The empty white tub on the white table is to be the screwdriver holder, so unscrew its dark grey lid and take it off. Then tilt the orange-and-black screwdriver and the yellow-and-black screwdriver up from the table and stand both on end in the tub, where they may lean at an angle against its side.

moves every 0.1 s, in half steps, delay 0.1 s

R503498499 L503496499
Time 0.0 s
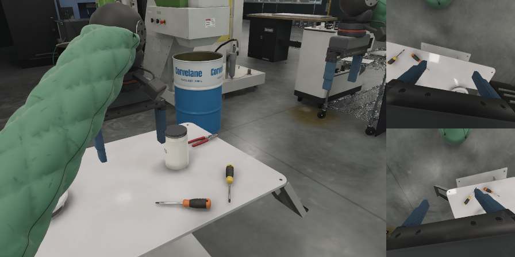C526 R602556435500600500417500444110e714559446 L472567366501600500417500444110e457568254

L503498499
R503500499e495502506 Le497498510
Re496498507 Le496494507
Re498492508 Le495488504
Re500490509 Le494486503
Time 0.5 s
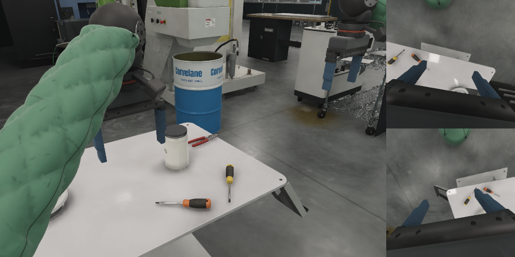C526 R602557435500600500417500444110e714558446 L472567366501600500417500444110e456567254

Re502486510 L504498497e494484503
Re502484510 Le492482503
Re503484511 L504498500e492478503
Re503484511 Le494476503
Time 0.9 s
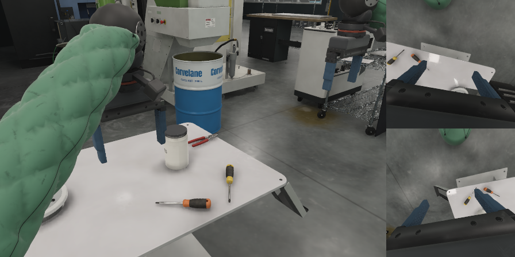C526 R602556435500600500417500444110e716554447 L472567366501600500417500444110e455563252

Re502482510 Le495478502
Re502482510 Le494478503
R504498497e502482510 Le494478503
Re500484509 L504496497e495478504
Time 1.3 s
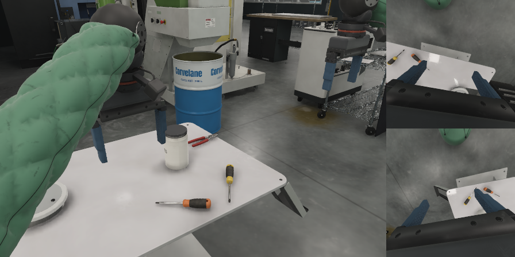C526 R602557435500600500417500444110e718550448 L472567366501600500417500444110e454558250

Re498488508 L503496499e495482504
R504496500e496492507 Le496486507
Re495494506 L503494499e497490510
R503496499 Le497494510
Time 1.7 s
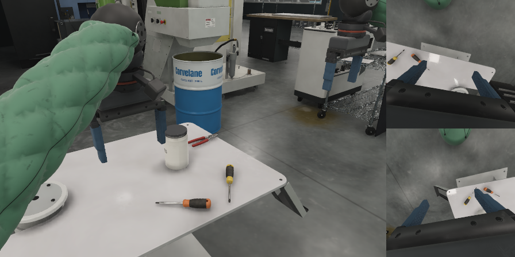C526 R602557435500600500417500444110e719545449 L472567366501600500417500444110e453554249

hold
hold
hold
R498502504504494497500e486494502 L503498504500502500500
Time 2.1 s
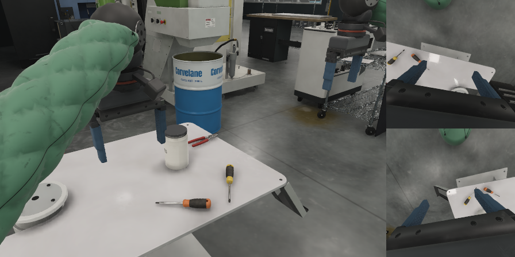C526 R602557435500600500417500444110e719545449 L472567366501600500417500444110e453553249

R492510512508488493500e479486501 L503500511500506500500
R484520519513482489500e471476499 L502504519500510500500
R477526522516476486500e466468496 L500506522500512500500
R475528523519474485500e461460493 L500508522500514500500
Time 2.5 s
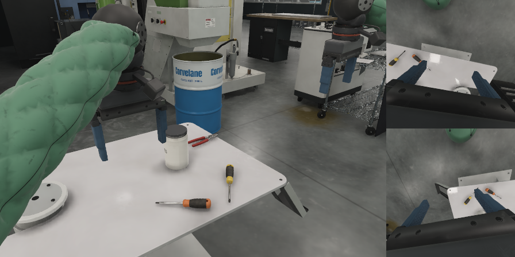C526 R599559437505600505422507438110e717542448 L472568368501600500415500447110e453553251

R476526521519474485500e460458490 L501508523502514501500
R475526523519474485500e461458489 L501506523502514501500
R475526526519472485500e459458488 L501506523500514500500
R473524526519474485500e457458487 L501506523499514502500
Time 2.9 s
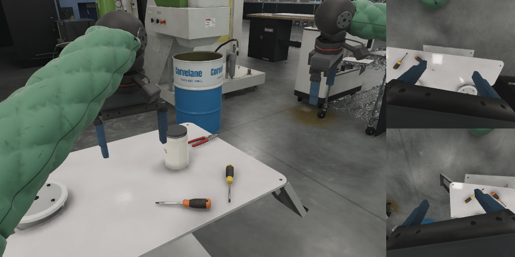C526 R593566442514597520437524427110e710532446 L471570374501600500410501456110e453554255

R471526526519474485500e453458487 L502508526499514502500
R471524526518474487500e451460486 L501508525500514500500
R470524527518472487500e450474492 L499508524502514501500
R470524527519472485500e449492503 L501508523502514501500
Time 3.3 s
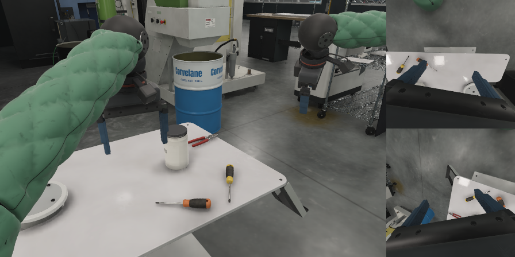C526 R586572448519591536455541420110e703522442 L471573379501600499406500466110e453553260

R471526526519474485500e449502507 L503508524500514500500
R471526526519474485500 L504508527500514500500
R468526526519474485500 L502508526500514500500
R467524525519474485500 L501506525500514500500
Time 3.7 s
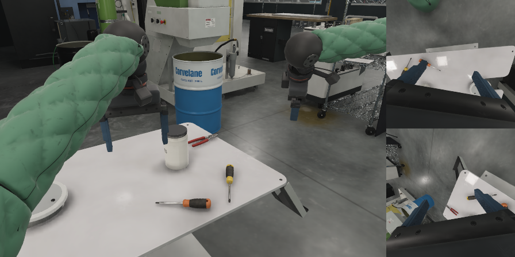C526 R579578454520583552477556420110e694520442 L470575385501600499403500476110e453554264

R467526525519472485500 L501506525500514500500
R468524526519472485500 L501508523502514501500
R468526526519472485500e453504505 L501508521502514501500
R467528525519474485500e453504505 L500508522500514500500
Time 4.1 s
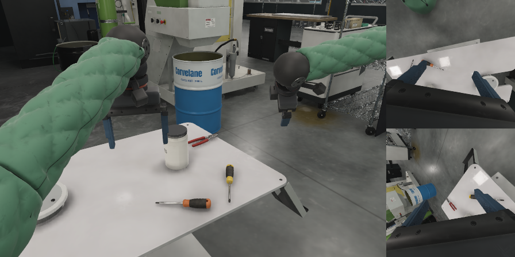C526 R572584459517573566499567426110e686521442 L469577390501600500401501486110e453555269

R467528524519474485500e454508506 L501508525500514500500
R470528523516474486500 L502510526499514502500
R471528521516472486500e465528516 L501508525499514502500
R468526522519472485500e462530516 L499506524502514501500
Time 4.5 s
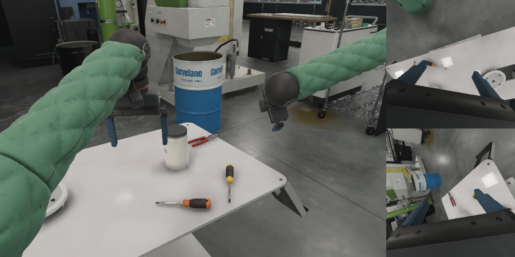C526 R564590465511562578521575438110e679521442 L469580395500600499400500497110e453555274

R466526523519474485500e460522511 L500506522502514501500
R465522520519474485500e459514506 L500506522500514500500
R468524519519472485500e463512506 L501508525500514500500
R471528521519472485500e468514506 L501510525500514500500
